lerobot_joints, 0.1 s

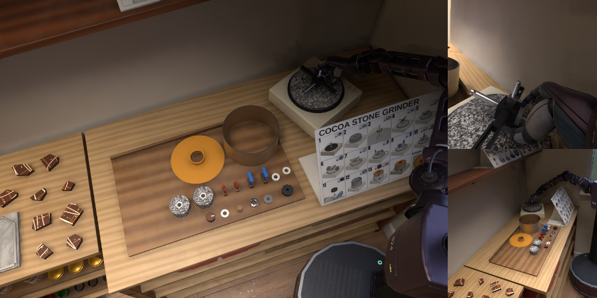R joints 55 105 -88 78 -3 20 127, 370 -614 131, 42 24 -87, 82 -52 26, 28, tips 13 11 104, 12 67 106, 5 36 59, -9 35 51, -18 34 46. Torso joints 632. Base. Camera 412 265 1156, 19 -43 -88, -96 -28 -7
{"j1.pos": 55.3, "j2.pos": 105.2, "j3.pos": -87.6, "j4.pos": 77.8, "j5.pos": -2.6, "j6.pos": 20.3, "j7.pos": 126.8, "grip.pos": 35, "thumb_x.pos": 12.6, "thumb_y.pos": 11.3, "thumb_z.pos": 104.5, "index_x.pos": 12.4, "index_y.pos": 67.3, "index_z.pos": 105.5, "middle_x.pos": 5.4, "middle_y.pos": 36.2, "middle_z.pos": 58.8, "ring_x.pos": -8.7, "ring_y.pos": 34.5, "ring_z.pos": 51.2, "little_x.pos": -18.2, "little_y.pos": 33.5, "little_z.pos": 46.4, "t1.pos": 632.0, "forward.pos": 0.0, "left.pos": 0.0, "turn_left.pos": 0.0}

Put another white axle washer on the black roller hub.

{"j1.pos": 55.3, "j2.pos": 105.2, "j3.pos": -87.6, "j4.pos": 77.6, "j5.pos": -2.6, "j6.pos": 20.5, "j7.pos": 126.8, "grip.pos": 32, "thumb_x.pos": 12.3, "thumb_y.pos": 12.2, "thumb_z.pos": 104.5, "index_x.pos": 12.0, "index_y.pos": 66.2, "index_z.pos": 105.5, "middle_x.pos": 5.4, "middle_y.pos": 36.4, "middle_z.pos": 61.7, "ring_x.pos": -8.6, "ring_y.pos": 32.9, "ring_z.pos": 54.2, "little_x.pos": -17.5, "little_y.pos": 32.0, "little_z.pos": 48.7, "t1.pos": 632.0, "forward.pos": -0.1, "left.pos": -0.3, "turn_left.pos": 0.0}
